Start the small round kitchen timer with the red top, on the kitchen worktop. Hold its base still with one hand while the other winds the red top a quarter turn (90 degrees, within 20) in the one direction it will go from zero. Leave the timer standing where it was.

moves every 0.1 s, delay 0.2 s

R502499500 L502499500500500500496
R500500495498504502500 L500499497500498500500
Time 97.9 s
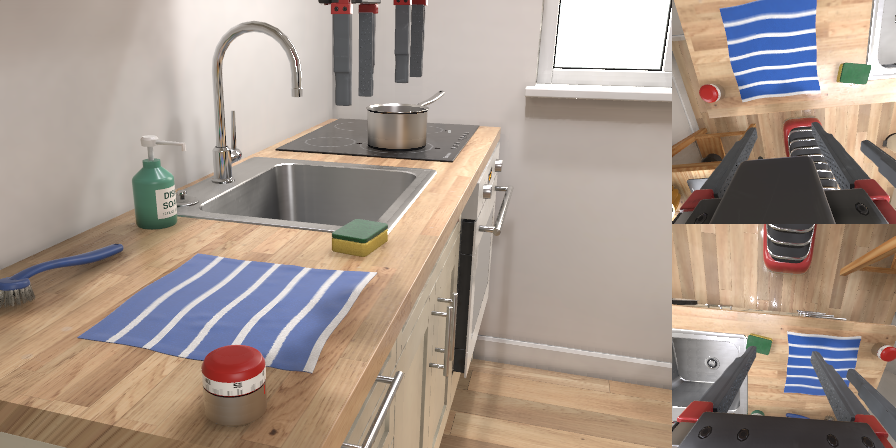C518 R526522482500600500468500405080e572460498 L506525447500600500533500595080e544463417

R496502488496510504500 L497499492499495501500
R491505478492517507500 L493499485499490501500
R487506470489523509500 L490499479499487502500
R484507463486528510500 L488499474499484502500
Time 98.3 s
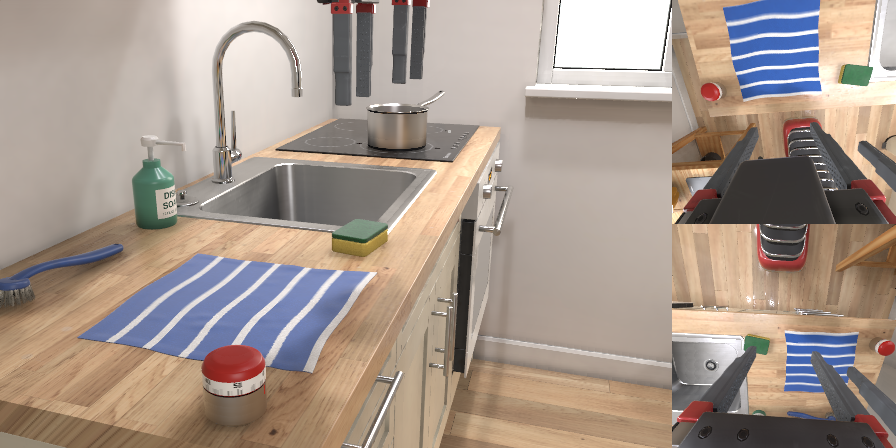C518 R525523480497600497462497408080e572461498 L505525446500600500529500596076e544463416

R481508458483531511500 L486498472498483502500
R482507460483529510500e506538491 L487498473498484502500e493502490
R485505465484525508500e506541486 L489498477498486502500
R488504470485521506500e503545479 L491499481499488502500
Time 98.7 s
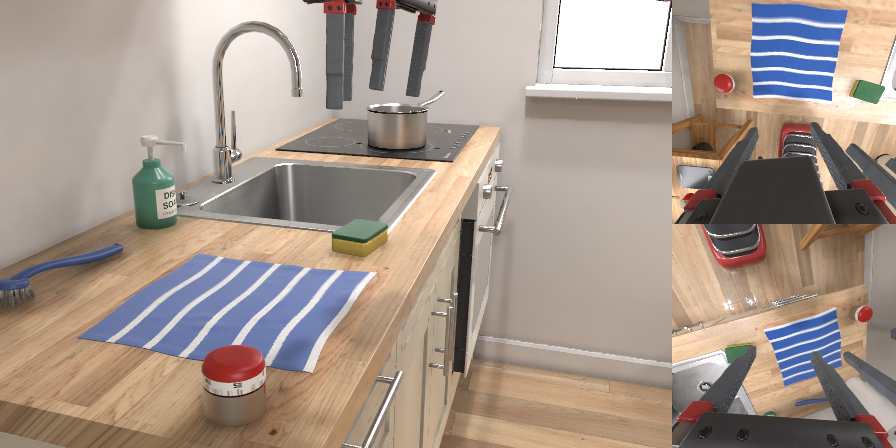C518 R518526466482597484434476429080e575470497 L500525436498600498509502600076e543462411

R488504473485520506500e504546471 L491499481499489502500
R486506468483522506500e506549460 L490498478499487502500
R485508464479526505500e507551451 L488498474499485503500
R483510460476528504500e507551447 L487498472499483503500
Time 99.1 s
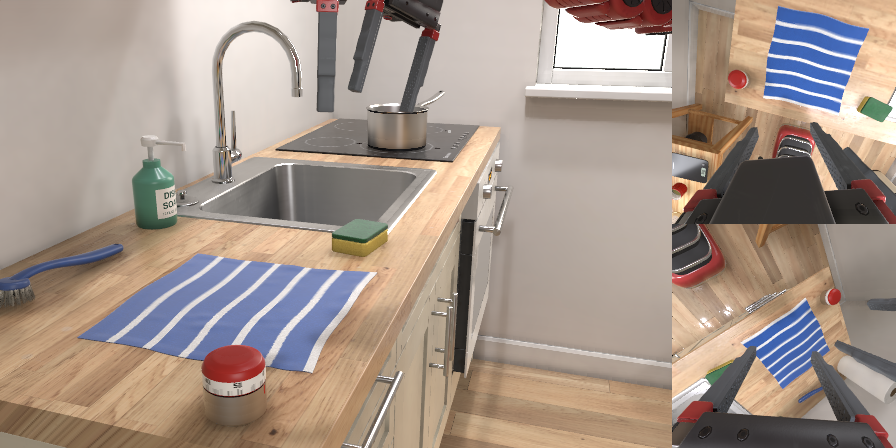C518 R514527457472593475423462449080e576481491 L497525430496600496497503600076e542463409

R483510459474529503500e506549449 L486499471499482503500
R482511458473529502500e508546457 L485498472499482503500e491501492
R482510458472528501500e511540466 L485498472499482504500e491506494
R483509458471526500500e512538474 L485498472499482504500e490506493
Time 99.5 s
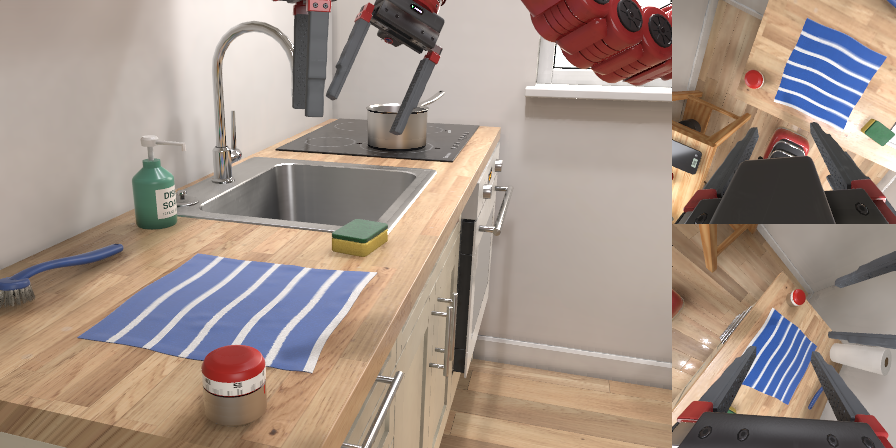C518 R507530442456580460414449493080e579501471 L491525419494600494475504597076e540462404

R482507457469524500500e513537479 L486499471499481504500
R483506457468523500500 L486498470499481504500
R483505457467522499500 L486498470499482504500
R483504457466520498500e512533486 L485497471499482504500
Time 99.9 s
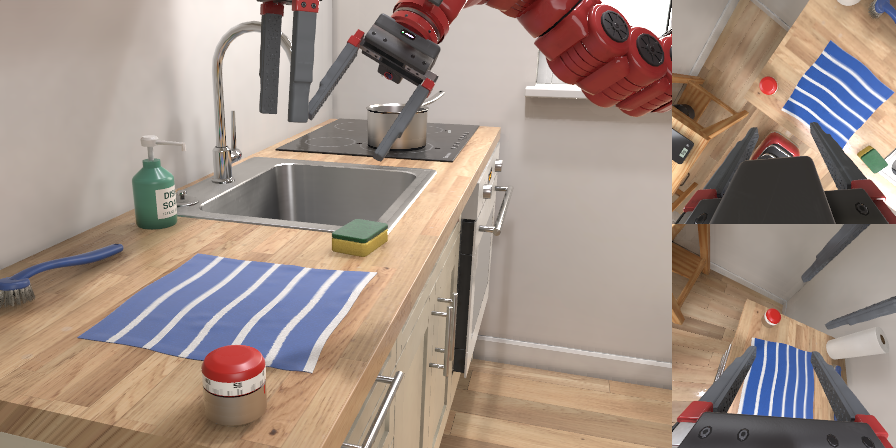C518 R500533428444565449417455534080e583512464 L485525410492599492454503589076e538463401

R483504459465518497500 L485497472499482504500e492495495
R485505462466516497500 L487498473499483504500e491502496
R487505465468514497500 L489499475499485504500e491504497
R489503472473511498500 L491499479499487503500e495499497
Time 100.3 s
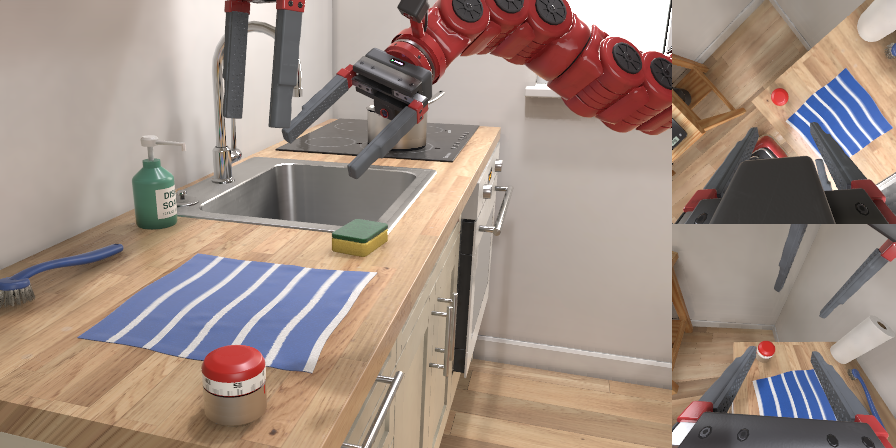C518 R493535414434547441427478564080e586521460 L480524400490599490437502578076e535462398

R492501478478508498500 L493498483499490503500
R496500487486505499500 L497498490
L499498496500497501500
R501498499
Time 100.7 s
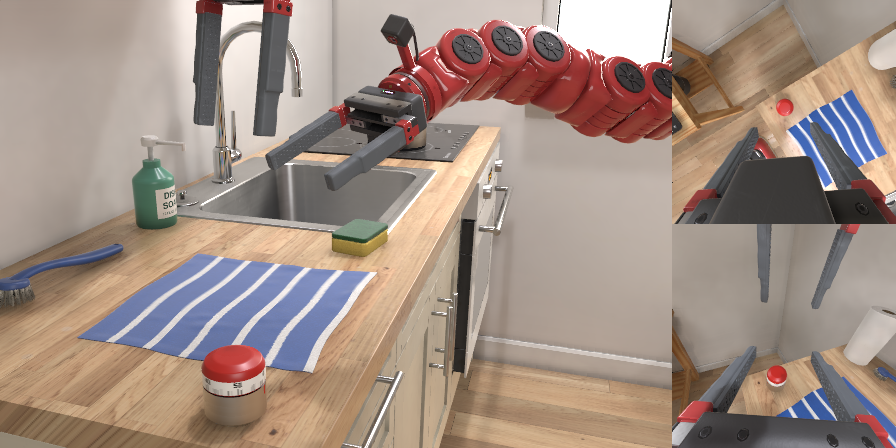C518 R490537406429534438433497574080e587525459 L477525394489599488428500569076e534462397

R501498500499500501500
hold
hold
L503499501
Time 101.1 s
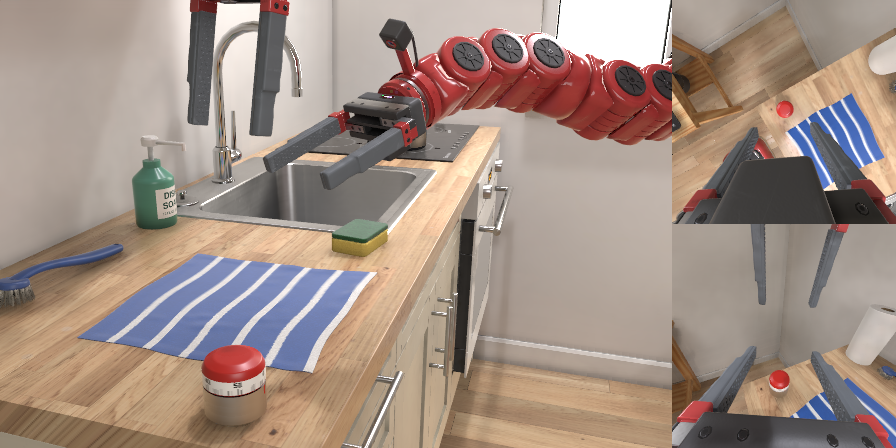C518 R490537405428531438434500575080e587526459 L476524393488599488427500568076e533461397

hold
hold
hold
hold
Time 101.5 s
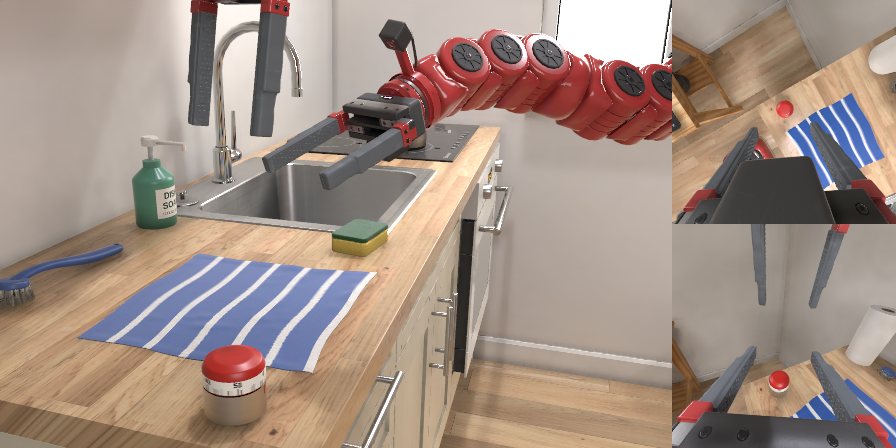C518 R489537405428531437434500575080e587526459 L476524393488599488427500568076e533461397

hold
R503497501 L504497501
L505497501
L505497501
hold
R502498501
R502498501
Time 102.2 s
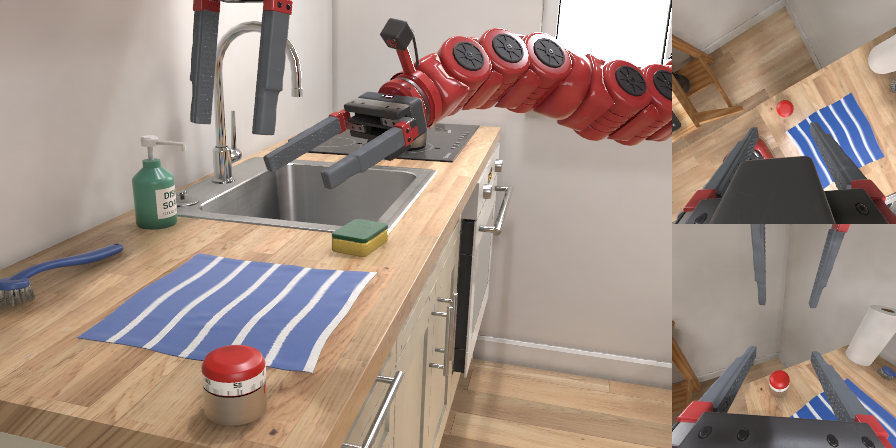C518 R490537405428531437434500575080e587526459 L477524393488599488427500568076e534462396

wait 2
R502501500 L502501501
R502506500e498507502 L502507501e499507502
R501513501e497515502 L502514501e499514502
R501521501e497521503 L502521500e499522501
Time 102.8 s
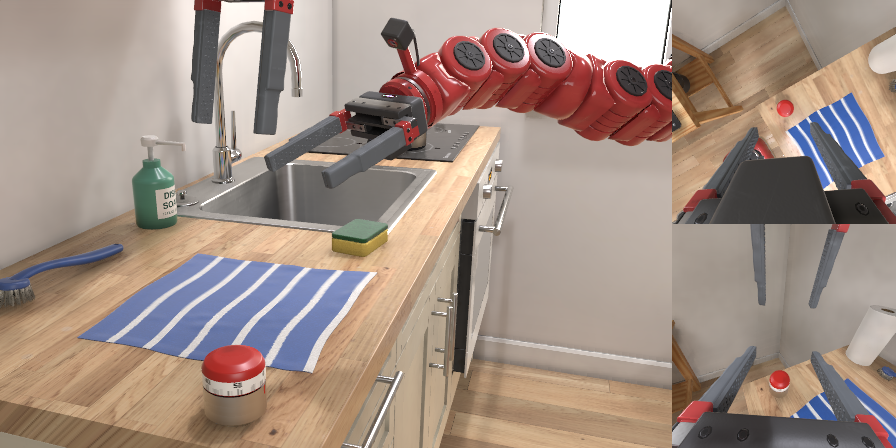C518 R490537405428531437434500575080e587527458 L477524393488599488427500568076e534463396

R501526501e498525503 L502526500e499526501
R502528501e498526503 L502528500e499528501
R502526500e498526502 L503527501e499526501
R502523500e498524502 L503523501e499523501
